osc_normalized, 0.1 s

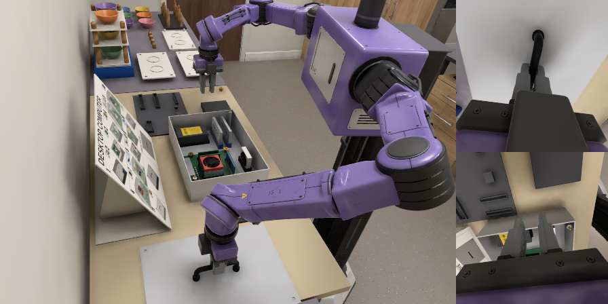R 441 -229 156, 0 0 -100, -98 -22 0, 24. L 441 411 36, 0 0 -100, 21 -98 0, 11. Base. Camera 515 856 740, -12 -77 -62, -99 9 8

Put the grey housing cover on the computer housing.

[0.000, 0.000, 0.000, 0.000, 0.000, 0.000, 0.50, -0.002, 0.001, 0.061, 0.000, 0.000, 0.000, 1.00, 0.000, 0.000, 0.000]
